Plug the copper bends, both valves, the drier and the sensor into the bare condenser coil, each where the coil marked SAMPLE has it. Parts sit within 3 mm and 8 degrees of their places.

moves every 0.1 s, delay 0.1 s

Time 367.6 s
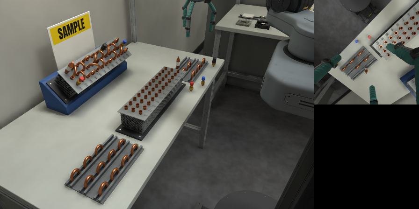C537 R539600518500600500452500412128e568492480

hold
R496495497500498500500
R489487493500495500500
R479477489500492500500
R471468486500490500500
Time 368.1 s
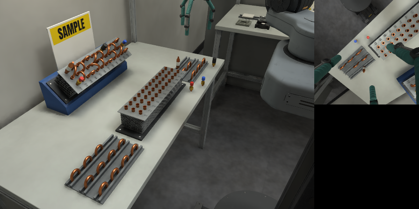C537 R537598517500600500455500411128e568491478

R466466483500488500500
R464469480500487500500
R461478477500486499500
R456489475500485499500
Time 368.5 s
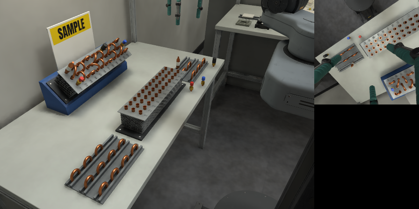C537 R521583508499600501474500403128e563488470

R454497473499484500500
R455500472499484500500
R456501472500484500500
R454501473500484500500
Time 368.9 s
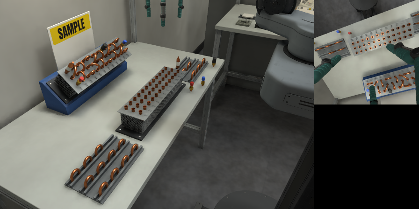C537 R502581495500600500498500400128e551491465

R457500475500484501500
R463499477500485501500
R472499481500488501500
R482499488500492501500
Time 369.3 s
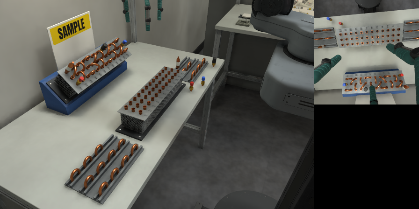C537 R485581484500600500521500402128e538495459

R491500494500495500500
R497500499
hold
hold
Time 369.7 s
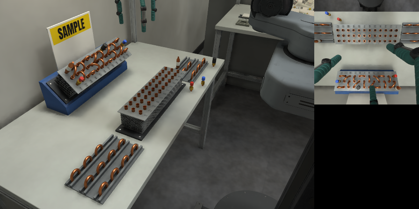C537 R481581481501600500527500404128e534497457

hold
B502500495
B509500483
B518501467
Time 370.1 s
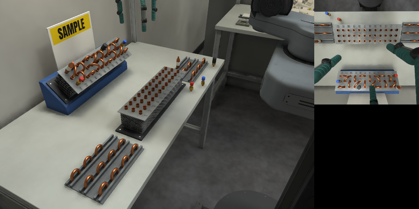C537 R482580483500600500526500403128e534497458

B526502452
B532502441
B536504434
B536506432
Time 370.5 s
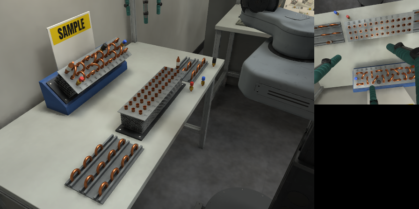C537 R486581508500600500511500401128e534497473

B535507432
B530509439
B524509450
B517506464
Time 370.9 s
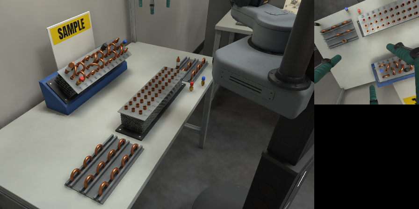C537 R494581534500600499493499400128e536497493

B507502480
hold
hold
hold
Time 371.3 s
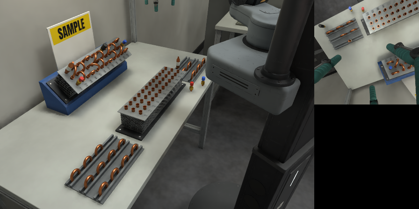C537 R500581543500600499486499401128e538497500

hold
hold
hold
hold
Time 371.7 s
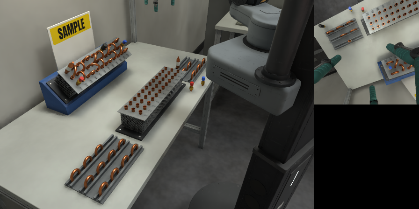C537 R499581543500600500486500401128e538497499

hold
hold
hold
R502500501500504500460
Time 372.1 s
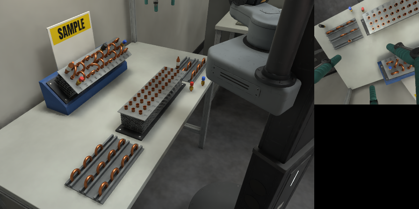C537 R499581543500600500486500401128e538497499

R506499502500509500460
R511500504500514500460
R516501506500518500460
R520501508500519500460
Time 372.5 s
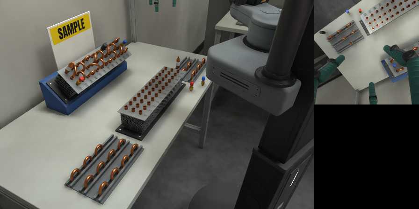C537 R502581544500600500470500405110e539496500

R523500509500519500460
R526500509500519500460
R528500509500519500460
R528507510500519500460
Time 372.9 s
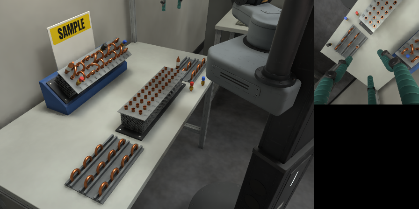C537 R511581548500600500447500415078e545495501

R528517511500519500462
R528531511500519500500
R527542511500518500500
R527548511500517500500
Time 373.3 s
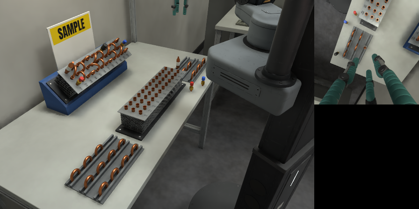C537 R525591553500600500422500437037e552495505

R525548511501517500500
R524547510501517500500
R523548509501517500500
R521550508501517500500
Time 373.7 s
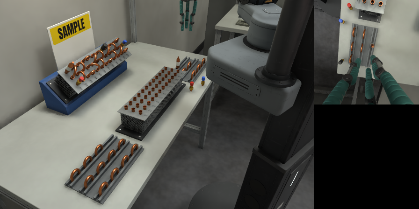C537 R535609558500600499410500456031e555503513

R518551507501517500500
R514552505501518500500
R510550504501517500500
R506542503501512500500
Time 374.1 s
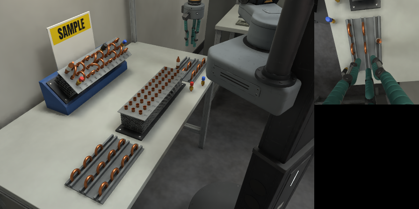C537 R543632561500600499402500482031e557516523

R503533503501507500500
R500522502501503501500
R499513500
R499506499
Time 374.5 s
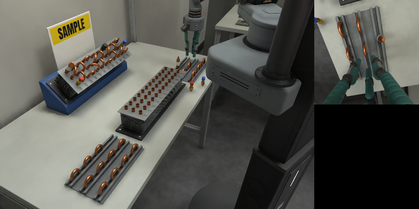C537 R544647562500600499400500495031e556527527

hold
hold
R500500500
R500501500
R500507500
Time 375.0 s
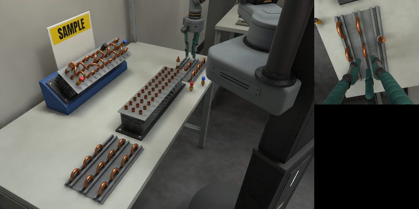C537 R544648561500600500400500495031e556528528

R500513499
R500518499500500499500
R500519500
R500515500
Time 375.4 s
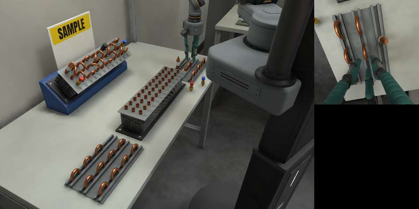C537 R544652561500600500400500495031e555532529

R501510500500500500469
hold
R500502500
hold
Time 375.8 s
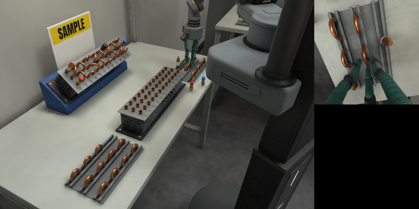C537 R544658561501600499400501495027e555536529

hold
hold
R500492499
R500482498
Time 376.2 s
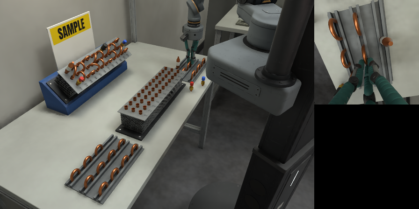C537 R544658561501600500400500495012e555536529

R498469495501501500500
R495461489500503500500
R488457480499505500500
R483458472499506500500e493460477
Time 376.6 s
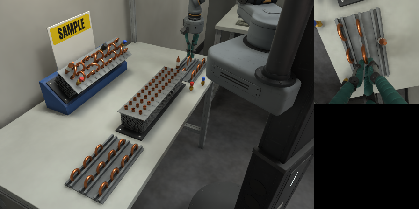C537 R543646559500600501400500497011e555524526

R482463466499507499500
R483468462498508500500
R480478457498510500500
R477489454499511500500
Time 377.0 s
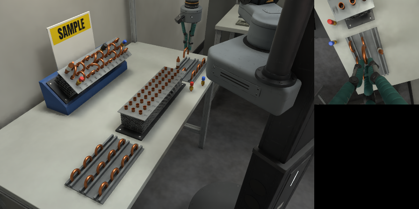C537 R538631547500600501400500506011e552507515

R474496452499511500500
R474499451499511500500
R475500452499510500500
R475500452499511500500
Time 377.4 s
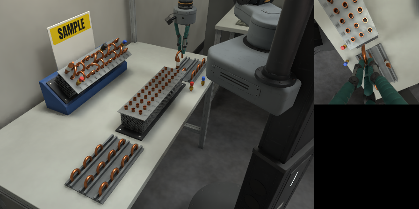C537 R527627524500600501403500524011e542499504

R477501452499511500500
R478502453499511500500
R477502453499511500500
R475502453499511500500e475501469
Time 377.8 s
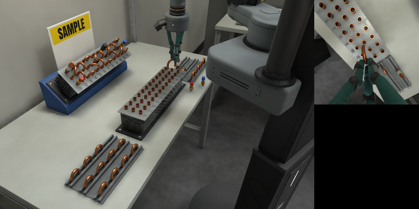C537 R517627503500600501408500539011e530496492

R474501452500511500500e482501463
R477500453500511500500e484502463
R478500453499511500500e485502465
R478500454499511500500e487501465
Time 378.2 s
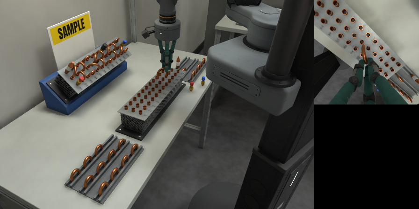C537 R507627482500600501416500554011e520496476

R480500458499510500500
R484500464499507501500
R489504475499505501500
R494509486
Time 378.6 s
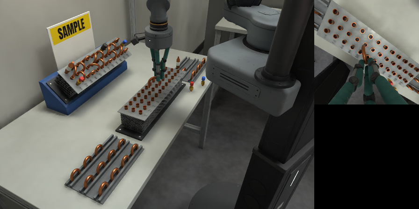C537 R499627463500600501424500565011e515497462

R496511494500501500500
R498510498e496509499
hold
hold
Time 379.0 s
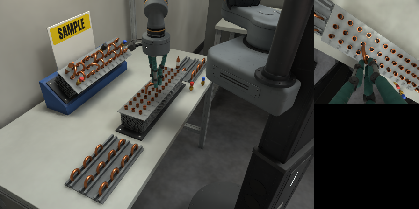C537 R497632459500600501426500567011e511500459

hold
hold
R499501500
R498502500499500500500
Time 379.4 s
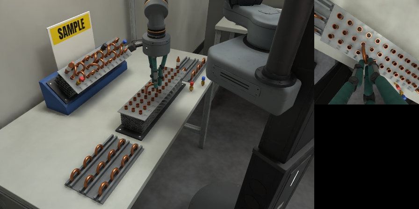C537 R497632459500600500426500567011e511501459

R497504500499500501500
R497505500499500501500
R499505500
R500505500
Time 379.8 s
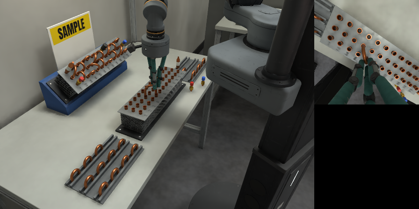C537 R496633459499600499426500567011e510502460

R499505500
R499505500
R500505500
R501503500500500501500
